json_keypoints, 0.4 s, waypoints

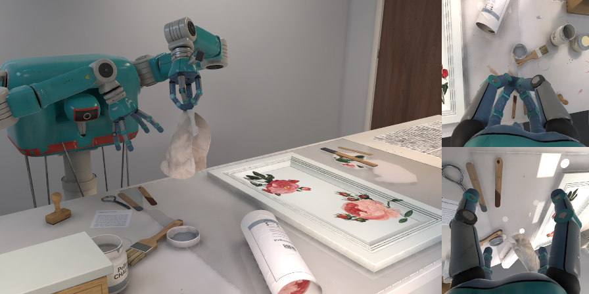R 420 59 184, 25 36 -90, 65 63 43, 126, tips 0 -73 123, 72 0 123, 0 73 123, -72 0 123. L 599 119 304, 49 -20 -85, 58 -65 49, 0, tips 0 2 119, 4 0 118, 0 -9 121, -6 0 120. Camera 1605 -476 566, -78 54 -30, 57 82 1
{"right": {"points": [389.5, 15.6, 292.1, 372.2, 13.2, 152.7, 467.1, 104.6, 216.0], "thumb": [0.0, -72.9, 123.0], "index": [72.3, 0.0, 123.1], "middle": [0.0, 72.6, 123.4], "ring": [-72.4, 0.0, 123.1]}, "left": {"points": [540.0, 143.4, 405.6, 604.4, 112.7, 308.6, 592.8, 125.8, 298.8], "thumb": [0.0, 2.3, 118.8], "index": [3.5, 0.0, 118.4], "middle": [0.0, -8.9, 121.2], "ring": [-6.0, 0.0, 120.0]}}

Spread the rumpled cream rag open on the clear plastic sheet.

{"right": {"thumb": [0.0, -72.8, 123.1], "index": [72.4, 0.0, 123.1], "middle": [0.0, 72.7, 123.6], "ring": [-72.9, 0.0, 123.0]}, "left": {"thumb": [0.0, -20.4, 97.9], "index": [-28.4, 0.0, 83.3], "middle": [0.0, 29.8, 80.7], "ring": [29.1, 0.0, 82.0]}}
